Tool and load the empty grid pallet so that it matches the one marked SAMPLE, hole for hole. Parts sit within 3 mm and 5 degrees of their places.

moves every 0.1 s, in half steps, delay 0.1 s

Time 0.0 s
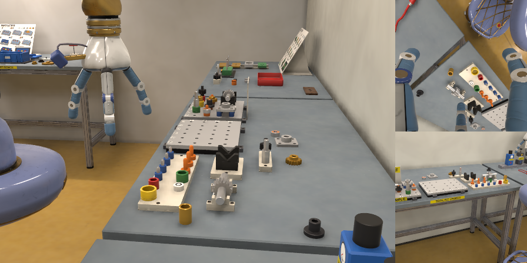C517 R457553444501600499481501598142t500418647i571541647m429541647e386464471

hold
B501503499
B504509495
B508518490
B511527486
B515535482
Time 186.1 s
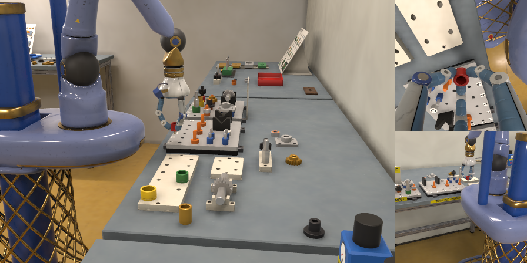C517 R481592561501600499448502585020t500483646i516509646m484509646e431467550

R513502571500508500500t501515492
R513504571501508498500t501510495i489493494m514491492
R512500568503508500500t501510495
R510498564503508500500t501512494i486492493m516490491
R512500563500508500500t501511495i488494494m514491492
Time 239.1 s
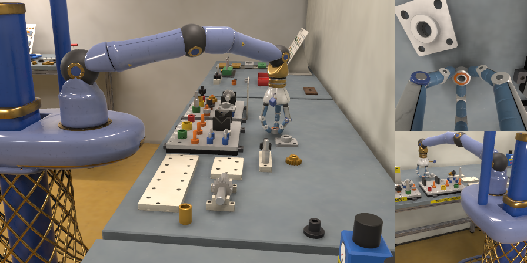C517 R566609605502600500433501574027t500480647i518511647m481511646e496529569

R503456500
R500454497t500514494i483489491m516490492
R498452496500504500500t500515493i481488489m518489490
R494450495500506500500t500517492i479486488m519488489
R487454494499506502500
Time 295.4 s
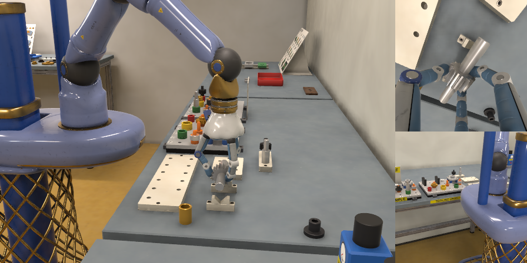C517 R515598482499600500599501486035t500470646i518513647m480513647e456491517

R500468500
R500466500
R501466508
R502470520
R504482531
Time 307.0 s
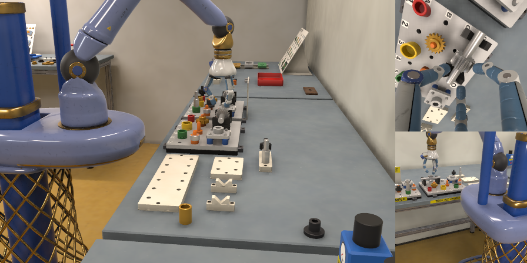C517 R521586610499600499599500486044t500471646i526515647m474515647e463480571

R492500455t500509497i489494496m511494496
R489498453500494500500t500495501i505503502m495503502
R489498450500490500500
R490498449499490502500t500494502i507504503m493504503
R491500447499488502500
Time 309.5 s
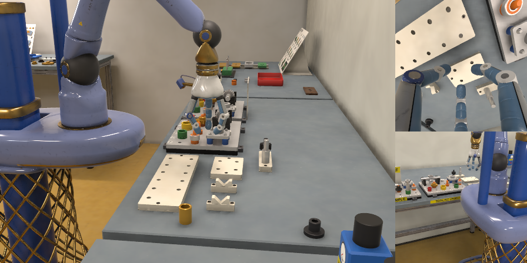C517 R506586530500600499590500544040t500472646i524514647m476514647e443472540

R488498434500484500500
R490498436500486500500
R487500436499486502500
R487500436497484500500
R488502434498484499500
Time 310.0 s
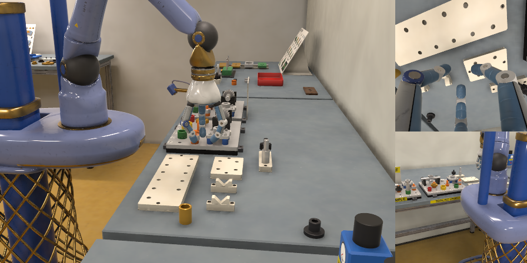C517 R503586512500600499582501557040t500472646i524514647m476514647e442474533

R488500434500486500500
R487500436500486500500
R486500440498486499500
R486500440498486499500
R489498440499486502500
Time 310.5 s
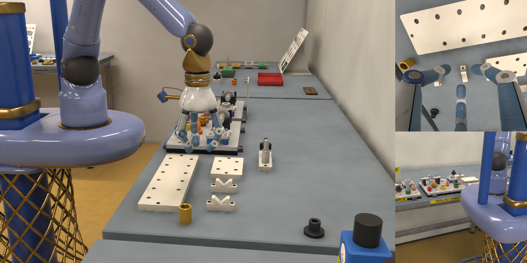C517 R499586495500600499573500568040t500472646i524514647m476514647e440477525

R489498443499486502500
R491498444500486500500
R488500444498488499500
R489500446498488499500
R494500447500488500500
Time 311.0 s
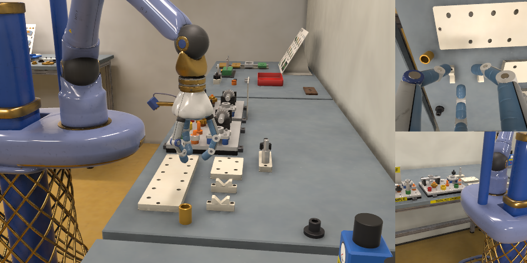C517 R496586479500600499564500577040t500472646i524514647m476514647e439481517

R494500449500488500500
R492502453498488499500
R490500454497488500500
R489498453499490502500
R491502457500490500500
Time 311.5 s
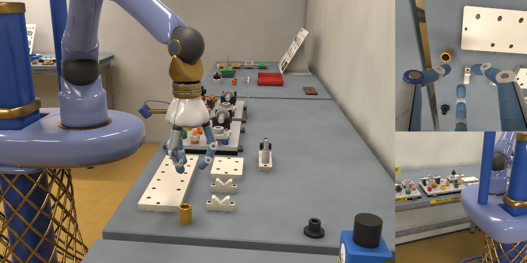C517 R494586465500600499554501584040t500472646i524514647m476514647e439486510

R493506461498490499500
R497516472500492500500
R498526486500494500500
R499532494498496499500
R498530499
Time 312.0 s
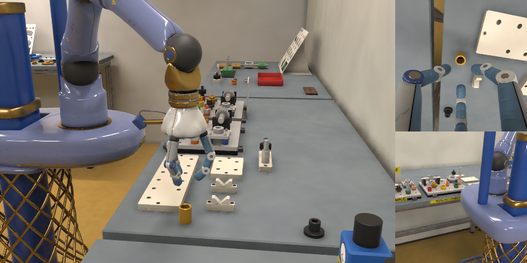C517 R492590456500600500548500588040t500472646i524514647m476514647e439491504

R499528502
R500526503
R500522503
R500520500
R500514500
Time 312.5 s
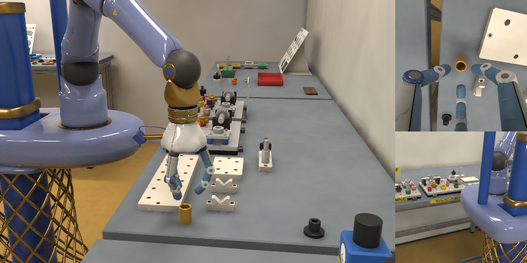C517 R492597456501600499547501588040t500472646i524514647m476514647e440494503

R500506500
hold
hold
R500502500
R500506500
R500510500
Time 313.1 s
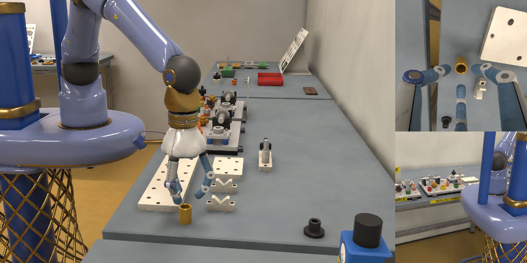C517 R492599456501600499547501588040t500472646i524514647m476514647e440494502

R500510500
R501510498
R500512500
R500512500
R500510500
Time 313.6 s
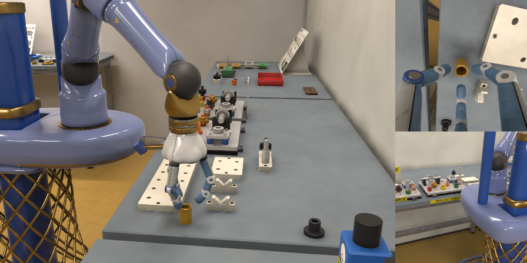C517 R492602456501600499547501588040t500472646i524514647m476514647e441496501

R500510500
R499510502
R499510502
R500510500
R500510500
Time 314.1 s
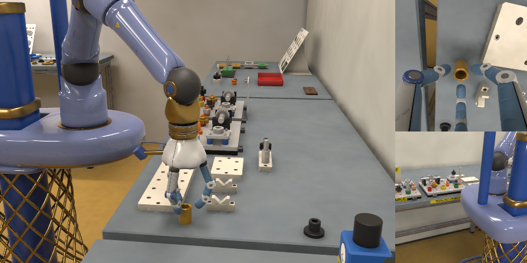C517 R492605456501600499547501588040t500472646i524514647m476514647e441497500

R500510500
R500508500
hold
hold
Rt500501500i499499500m501500500
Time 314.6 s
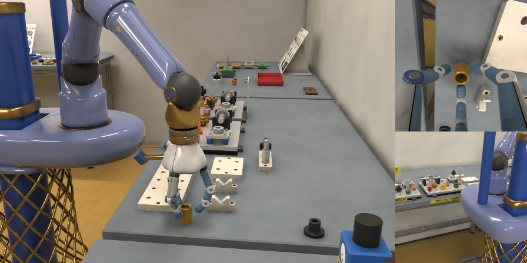C517 R492607456501600499547501588040t500472646i524514647m476514647e442498500

Rt500505500i496497500m504498500
hold
Rt500505500i495497500m504497500
Rt500505500i495498500m504497500
Rt500505500i495498500m504497500
Rt500505500i495497500m505498500
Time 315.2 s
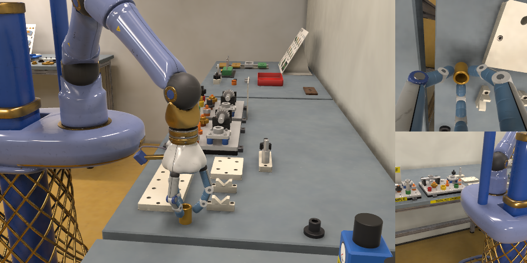C517 R492607456501600499547501588027t500479647i519511647m481511647e442498500

Rt500499500i500500499m502499500
Rt500505498i493496497m507496497
Rt500511495i485491492m514492492
Rt500516492i480488488m519489488
R500500500t500511495i485491492m514492492
Rm513493493
hold
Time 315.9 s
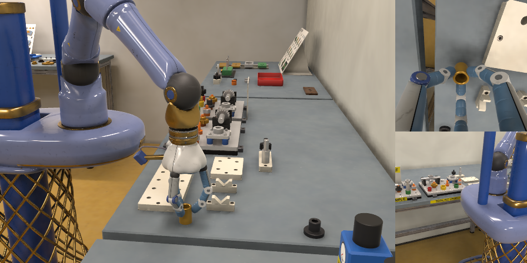C517 R492607456501600499547501588022t500481646i517509646m483509646e442498500

hold
R500490500
R502480501
R500474500
R498472499500500503500
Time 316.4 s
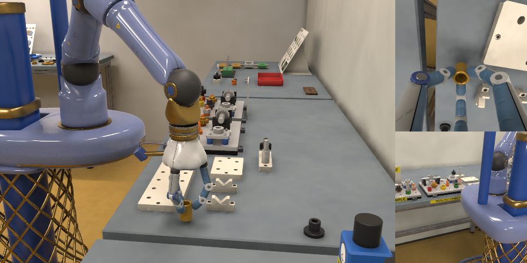C517 R492605456501600499547501588022t500481646i517510646m483509646e442497500

R498468499t500512494i484491491m515491492
R500466500500500500500t500514494i482490490m517490491
R502464501t500516492i480488488m519489489
R502460504
R501458508
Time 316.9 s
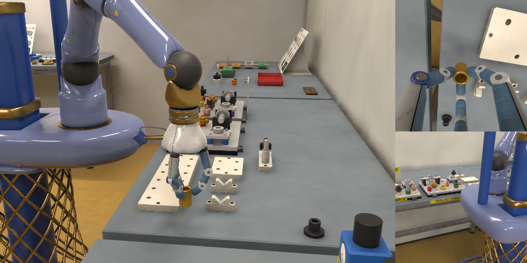C517 R492596456500600499547501588022t500481646i516510646m483509646e440494503

R496460515t500515493e484480513
R490470528
R488480541
R489488550
R488494554
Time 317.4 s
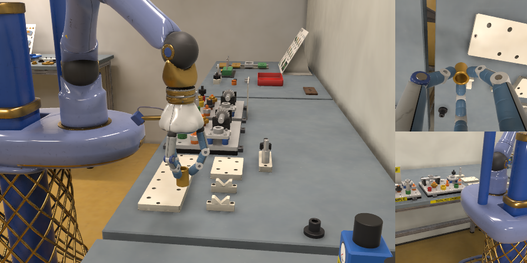C517 R490588464500600498547501588022t500481646i516510646m483509646e436487508

R488498554502502501500
R488498557
R490498561
R489496563
R486498563500502500500
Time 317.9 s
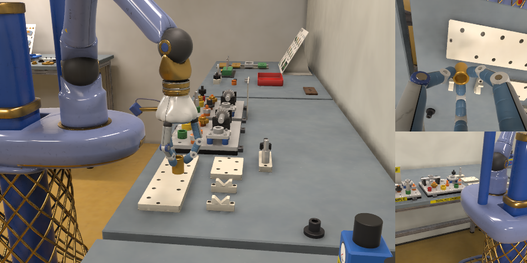C517 R487587479500600498548501588022t500481646i516510646m483509646e434479517

R483500563
R483500563
R486498566
R489498568502502501500
R488500570
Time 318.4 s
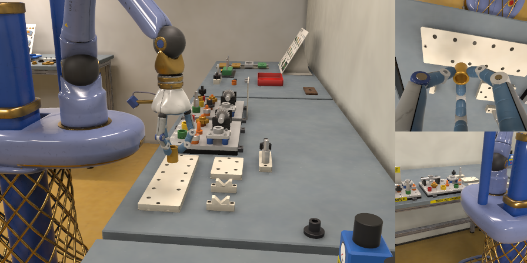C517 R483587497500600498549502587022t500481646i516510646m483509646e431472528

R487500571
R486500573
R486502573503502500500
R485502570
R485498570
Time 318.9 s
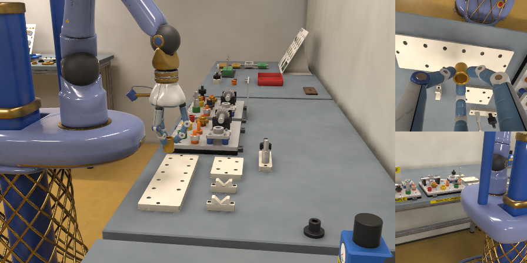C517 R479588516500600499550501587022t500481646i516510646m483509646e428468541

R488496570
R494498572502502501500
R498502573
R507502572
R514500570
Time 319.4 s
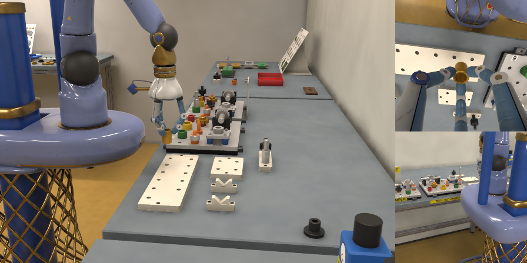C517 R477588536500600498551501586022t500481646i516509646m483509646e426465552

R517500569500502500500
R515500568
R513500567
R510500564503500500500
R509500563
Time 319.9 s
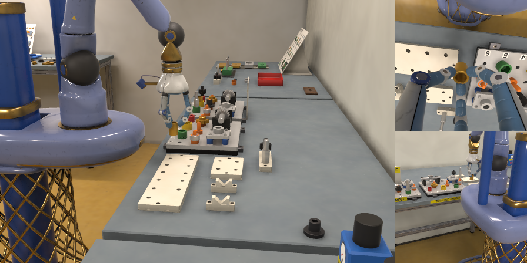C517 R481588555500600498552502585022t500481646i516509646m483509646e427465556

R509500563503502500500
R510498561
R512496563
R513498561
R511500560
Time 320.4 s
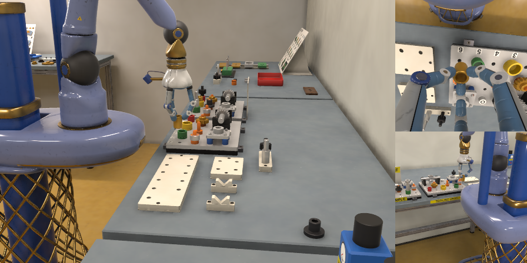C517 R483588572500600499553501585022t500481646i516509646m483509646e429465557

R514498557500502500500e527506491
R513498554
R513498551
R509498550
R508500547
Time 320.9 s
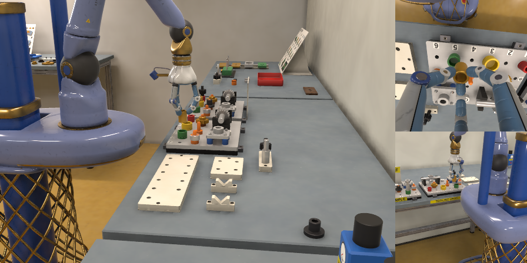C517 R487588587500600498554502584022t500481646i516509646m483509646e437467556

R508502545503502500500
R508500542
R506498538
R505498535
R505500532
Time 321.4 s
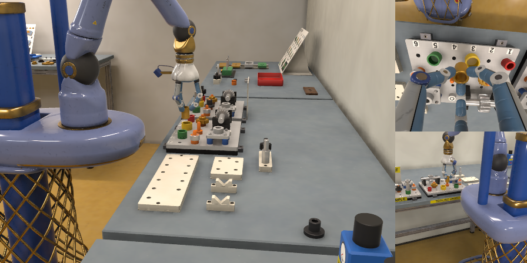C517 R488588599500600499554501584022t500481646i516509646m483509646e444469558

R505506529
R503512522
R501516511
R499518504
hold
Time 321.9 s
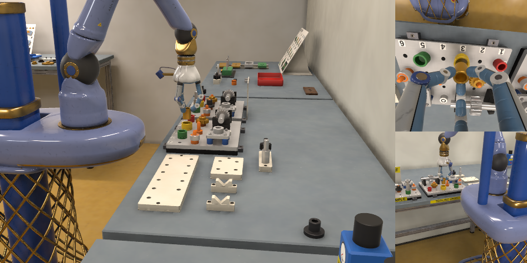C517 R489591604500600499554501584022t500481646i516509646m483509646e449471560

hold
hold
R500500500
hold
R500500500
